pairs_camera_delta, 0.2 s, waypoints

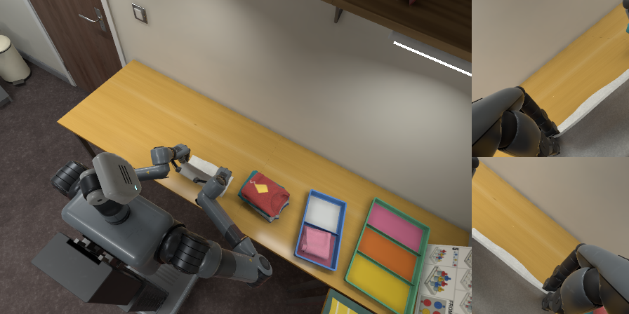R -78 113 1297, -11 42 90, 43 -80 43, 0, tips 14 42 124, 24 52 125, 6 54 126, -13 48 121. L -254 17 1331, -4 47 88, -55 72 -41, 0, tips 15 -39 124, 24 -52 125, 6 -51 125, -13 -47 121. Base. Camera 2115, 11 -50 -86

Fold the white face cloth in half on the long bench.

R: position x=+7 y=-9 z=+11 rotation rx=-6.0 ry=-2.7 rz=+0.8 thumb thumb_x=+9 thumb_y=+40 thumb_z=-23 index index_x=-2 index_y=-24 index_z=-13 middle middle_x=+0 middle_y=-15 middle_z=-9 ring ring_x=+1 ring_y=+0 ring_z=+0 | L: position x=+7 y=-8 z=+11 rotation rx=-5.5 ry=-3.5 rz=+1.3 thumb thumb_x=+9 thumb_y=-41 thumb_z=-23 index index_x=-2 index_y=+26 index_z=-13 middle middle_x=+0 middle_y=+11 middle_z=-6 ring ring_x=+0 ring_y=+0 ring_z=+0 | base forward=+0 left=+0 turn_left=+0.0
